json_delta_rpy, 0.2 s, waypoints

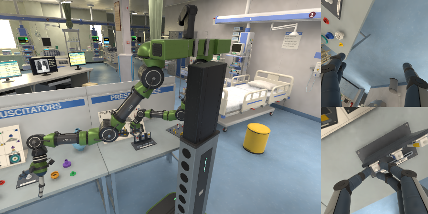R 507 35 865, 1 -10 -100, -59 -80 7, 13, tips 0 -15 145, 12 20 147, -12 10 144. L 320 820 987, 18 44 -88, -89 -30 -34, 126, tips 0 75 145, 12 -73 147, -12 -73 147. Base. Camera -603 794 1717, 67 -63 -39, -68 -73 2

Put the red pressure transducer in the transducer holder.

{"right": {"position": {"x": -0.3, "y": 0.0, "z": -0.3}, "grip": 0.20, "thumb": {"thumb_x": 0.0, "thumb_y": -7.6, "thumb_z": 0.8}, "index": {"index_x": 0.0, "index_y": 0.6, "index_z": 0.1}, "middle": {"middle_x": 0.0, "middle_y": 8.2, "middle_z": 2.1}}, "left": {"position": {"x": -0.1, "y": 0.0, "z": -0.1}, "index": {"index_x": 0.0, "index_y": -0.1, "index_z": -0.1}, "middle": {"middle_x": 0.0, "middle_y": -0.1, "middle_z": -0.1}}, "base": {"forward": -0.1, "left": -0.1, "turn_left": 0.0}}
